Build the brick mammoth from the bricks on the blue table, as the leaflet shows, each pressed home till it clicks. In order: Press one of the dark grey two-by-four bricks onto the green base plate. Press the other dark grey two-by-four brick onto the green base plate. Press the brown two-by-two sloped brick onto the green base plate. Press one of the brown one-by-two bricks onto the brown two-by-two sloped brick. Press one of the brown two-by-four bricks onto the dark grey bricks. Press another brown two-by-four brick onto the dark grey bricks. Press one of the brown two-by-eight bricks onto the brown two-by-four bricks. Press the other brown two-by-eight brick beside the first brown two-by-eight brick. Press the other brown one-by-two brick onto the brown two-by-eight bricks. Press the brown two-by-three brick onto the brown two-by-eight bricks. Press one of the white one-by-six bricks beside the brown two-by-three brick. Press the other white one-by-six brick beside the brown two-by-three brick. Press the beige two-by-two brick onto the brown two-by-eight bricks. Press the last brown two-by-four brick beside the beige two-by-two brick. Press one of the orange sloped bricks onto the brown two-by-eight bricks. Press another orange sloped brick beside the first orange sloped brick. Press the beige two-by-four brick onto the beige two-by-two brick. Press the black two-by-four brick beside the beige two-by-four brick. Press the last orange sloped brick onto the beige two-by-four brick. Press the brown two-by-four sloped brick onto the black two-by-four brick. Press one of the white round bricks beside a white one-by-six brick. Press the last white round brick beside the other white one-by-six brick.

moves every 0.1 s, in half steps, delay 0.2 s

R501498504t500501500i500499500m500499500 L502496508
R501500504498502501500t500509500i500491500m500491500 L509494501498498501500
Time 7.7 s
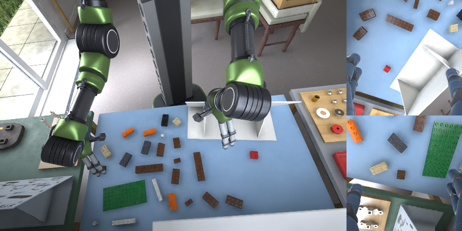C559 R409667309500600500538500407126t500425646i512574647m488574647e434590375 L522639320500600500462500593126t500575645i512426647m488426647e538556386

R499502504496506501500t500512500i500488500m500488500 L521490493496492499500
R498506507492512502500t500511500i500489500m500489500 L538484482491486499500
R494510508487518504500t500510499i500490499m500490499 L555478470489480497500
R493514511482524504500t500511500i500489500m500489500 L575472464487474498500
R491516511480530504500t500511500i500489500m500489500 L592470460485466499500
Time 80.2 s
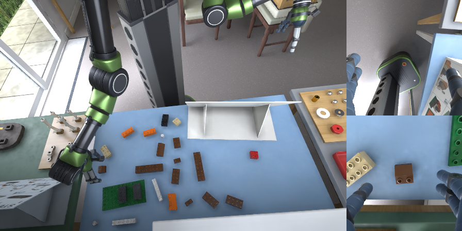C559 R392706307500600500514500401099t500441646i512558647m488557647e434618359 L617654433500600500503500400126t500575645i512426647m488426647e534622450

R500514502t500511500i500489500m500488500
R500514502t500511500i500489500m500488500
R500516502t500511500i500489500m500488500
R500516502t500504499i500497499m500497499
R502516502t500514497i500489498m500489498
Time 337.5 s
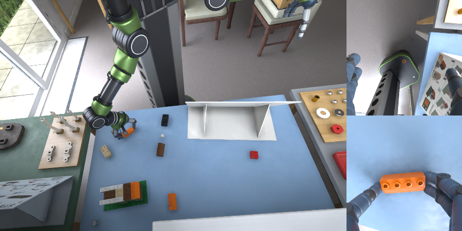C559 R419713355500600500418500443061t500459646i512537647m488537647e454603390 L617635433500600500503500400126t500575645i512426647m488426647e534603450

Rt500517497i500489498m500489498
Rt500516497i500487498m500487498
Ri500486498m500486498
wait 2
R500488502
R502476504
R502464504
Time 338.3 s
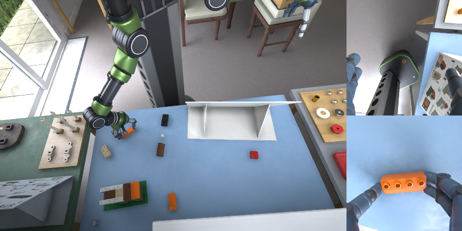C559 R419713355500600500418500443058t500462645i512537647m488537647e454603390 L617635433500600500503500400126t500575645i512426647m488426647e534603450

R502456504
R502448500500504500500
R502438492500508500500
R505434476500520500500
R508434462500532500500
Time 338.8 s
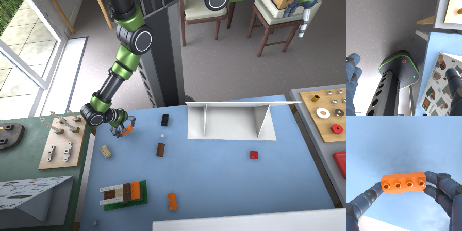C559 R420706356500600500418500443058t500462645i512537647m488537647e458602393 L617635433500600500503500400126t500575645i512426647m488426647e534603450

R511442449500540500500
R513452445498546500500
R513464441498548498500
R513472441498550498500
R513476441498550498500
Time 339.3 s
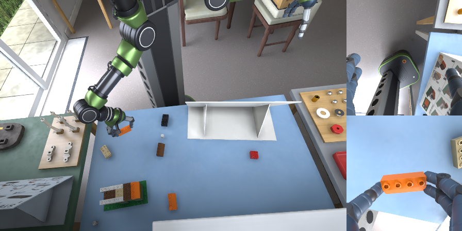C559 R421694348499600501408499461058t500462645i512537647m488537647e460602396 L617635433500600500503500400126t500575645i512426647m488426647e534603450

R513478441498550498500
R511480441498550500500
R511480439498550500500
R511480439498550500500
R511482439498550498500
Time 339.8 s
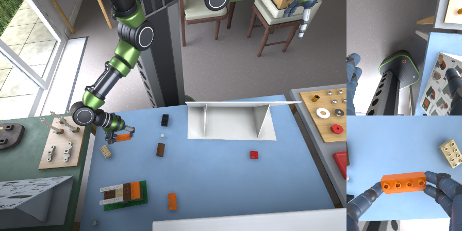C559 R424689337499600500400499494058t500462645i512537647m488537647e458602396 L617635433500600500503500400126t500575645i512426647m488426647e534603450

R511482439498550500500
R513480437498550500500
R513480439498550500500
R511480439498550500500
R513480439498550500500
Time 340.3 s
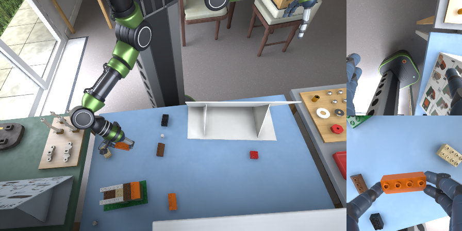C559 R426686326499600500403499524058t500462645i512537647m488537647e456602396 L617635433500600500503500400126t500575645i512426647m488426647e534603450

R513480437500550500500
R513484435498550500500
R511486433498552500500
R508488431498552500500
R508488431498550500500
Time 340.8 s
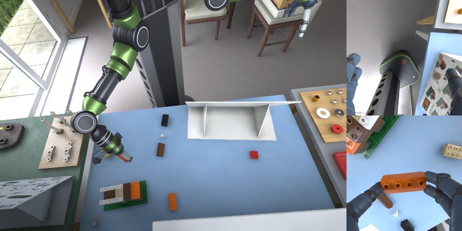C559 R429682312498600501419498558058t500462645i512537647m488537647e454602395 L617635433500600500503500400126t500575645i512426647m488426647e534603450

R509492433498550500500
R507494434498550500500
R506496432498550500500
R506498430498550500500
R506502430498550500500
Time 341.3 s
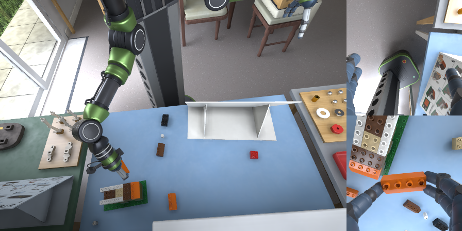C559 R431680299498600501444498583058t500462645i512537647m488537647e450603391 L617635433500600500503500400126t500575645i512426647m488426647e534603450

R509510433498548500500
R509518441498542500500
R509526449498534500500
R506532464498524500500
R505534476498516500500
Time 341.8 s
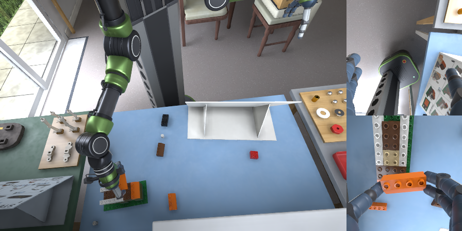C559 R432682285498600502474498596058t500462645i512537647m488537647e447603382 L617635433500600500503500400126t500575645i512426647m488426647e534603450

R501530488
R500524496500506500500
hold
R500508500
R500502500
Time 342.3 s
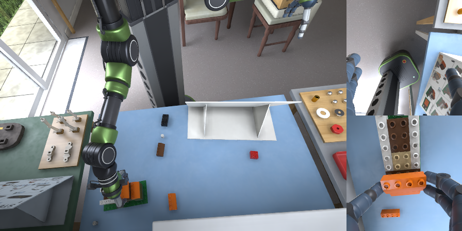C559 R433688280499600501485498599058t500462645i512537647m488537647e446603376 L617635433500600500503500400126t500575645i512426647m488426647e534603450

hold
hold
hold
R498502502500500498500
R498506502
R498508502498498496500
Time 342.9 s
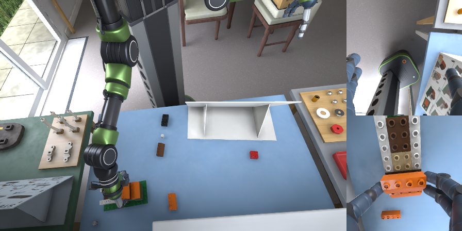C559 R433689280499600502486498599058t500462645i512537647m488537647e446603376 L617635433500600500503500400126t500575645i512426647m488426647e534603450

R498506502
R498506502
R498506502500500500500
R498508502
R500506502
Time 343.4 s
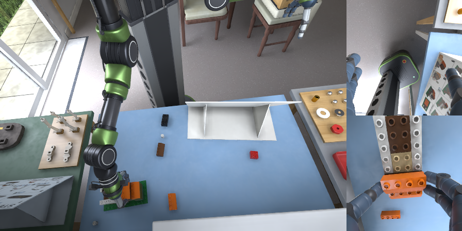C559 R433691280500600501485499599058t500462645i512537647m488537647e446603375 L617635433500600500503500400126t500575645i512426647m488426647e534603450

R500504502
hold
hold
R500504502500500502500
hold
R502502502498502504500
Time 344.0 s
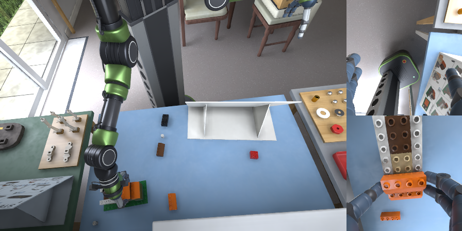C559 R433691280500600501485499599058t500462645i512537647m488537646e446603375 L617635433500600500503500400126t500575645i512426647m488426647e534603450

hold
R502504504
R502504504
hold
hold
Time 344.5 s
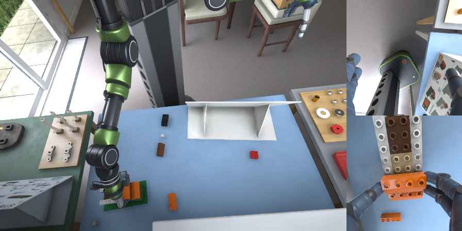C559 R433691280498600501486499599058t500462645i512537647m488537646e446603375 L617635433500600500503500400126t500575645i512426647m488426647e534603450

hold
R502502504
R504502504t500515498i500486497
hold
hold
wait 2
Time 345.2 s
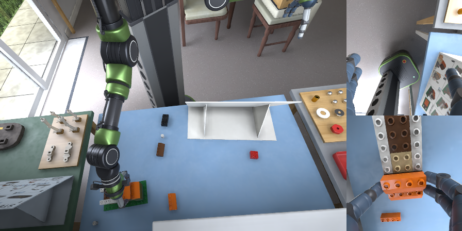C559 R434691280498600500486499599058t500462645i512537646m488537646e446603376 L617635433500600500503500400126t500575645i512426647m488426647e534603450

R502506502t500523496i500481496m500480496
R500510502t500529493i500476494m500476494
R500514502502500498500t500530493i500475494m500475494
R500518502
R502520502
R502524504
R502528504502500498500t500530491i500476495m500476495
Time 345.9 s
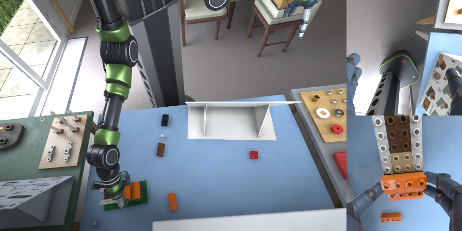C559 R434692280498600500486499599057t500463645i512536646m488537646e446603375 L617635434500600500503500400126t500575645i512426647m488426647e534603450

R500532504
hold
hold
hold
hold
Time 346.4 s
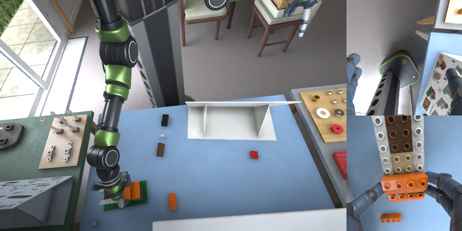C559 R434693279499600501486499599057t500464644i512538646m488538646e446603374 L618635434500600500503500400126t500575645i512426647m488426647e534603450

R500518506
R500510506500500500500
R500504506
R502498506500500502500
hold
hold
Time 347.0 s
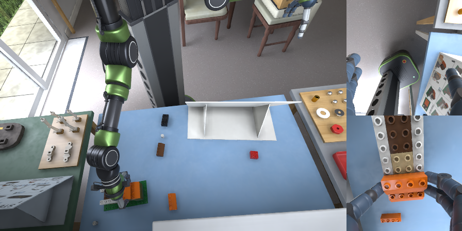C559 R434693279499600501486499599057t500464644i512537646m488538646e446603374 L617635434500600500503500400126t500575645i512426647m488426647e534603450

hold
hold
hold
hold
Rt500522495i500481497m500481497
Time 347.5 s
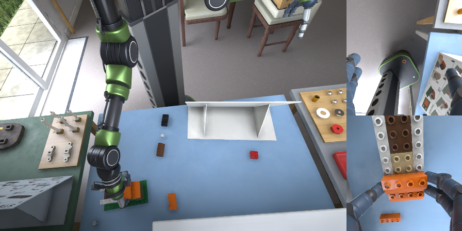C559 R434692280498600501486498599057t500464644i512538646m488538646e446603375 L617635433500600500503500400126t500575645i512426647m488426647e534603450

Rt500508499i500493499m500493499
Rt500499500i500501500m500501500
Rt500498500i500502500m500502500
Rt500497500i500503500m500503500
Rt500497500i500504500m500504500
Rt500487500i500511500m500511500
Rt500488501i500509500m500509500
Rt500492501
Ri500502500m500502500
